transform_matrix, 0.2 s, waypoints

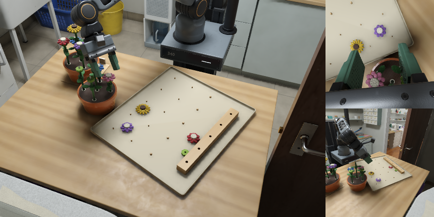R 657 -117 226, 33 49 -81, 83 -56 0, 55. Base. Camera 1383 331 898, -66 -23 -71, -34 94 2
matrix: 0.450 0.832 0.326 0.657 0.672 -0.555 0.491 -0.117 0.589 -0.002 -0.808 0.226; gripper: 0.055
base: 0.000 0.000 0.000

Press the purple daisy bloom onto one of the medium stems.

matrix: 0.473 0.846 0.248 0.668 0.746 -0.534 0.399 -0.093 0.470 -0.004 -0.883 0.185; gripper: 0.062
